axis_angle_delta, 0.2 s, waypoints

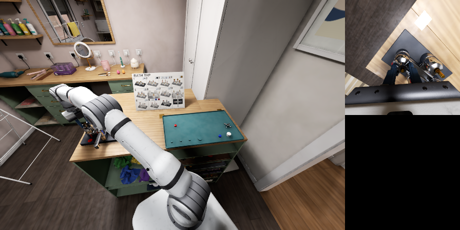R 696 316 125, -1 -1 -100, 39 -92 0, 30. Base. Head -31 43. Camera -5 107 657, 63 -38 -68, -51 -86 0

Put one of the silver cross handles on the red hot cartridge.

position: 0.0 0.0 0.0; gripper: 5.1
base: 0.0 0.0 0.0
head: 0.1 0.0
